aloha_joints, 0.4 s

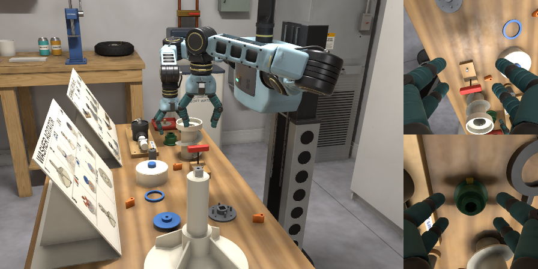R joints 91 38 -100 119 -94 82 81, 378 -91 60, -1 0 -100, -100 -1 1, 61, tips 18 -39 131, 19 39 131, -19 39 131, -19 -39 131. L joints 144 75 -125 123 -69 98 31, 370 300 229, 0 -1 -100, 97 -25 0, 59, tips 19 38 131, 19 -38 131, -19 -38 131, -19 38 131. Torso joints 621. Base. Camera 636 1230 568, -26 -89 -37, -96 27 2
[2.517, 1.305, -2.178, 2.143, -1.210, 1.713, 0.536, 0.53, 0.019, 0.038, 0.131, 0.019, -0.038, 0.131, -0.019, -0.038, 0.131, -0.019, 0.038, 0.131, 1.582, 0.668, -1.739, 2.078, -1.639, 1.429, 1.408, 0.55, 0.018, -0.039, 0.131, 0.019, 0.039, 0.131, -0.019, 0.039, 0.131, -0.019, -0.039, 0.131, 0.621, 0.000, 0.000, 0.000]

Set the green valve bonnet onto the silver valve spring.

[2.516, 1.306, -2.179, 2.144, -1.211, 1.711, 0.536, 0.53, 0.019, 0.037, 0.131, 0.019, -0.037, 0.131, -0.019, -0.037, 0.131, -0.019, 0.037, 0.131, 1.541, 0.646, -1.802, 2.049, -1.707, 1.364, 1.412, 0.53, 0.018, -0.037, 0.131, 0.019, 0.035, 0.131, -0.019, 0.035, 0.131, -0.019, -0.036, 0.131, 0.622, 0.000, 0.000, 0.000]
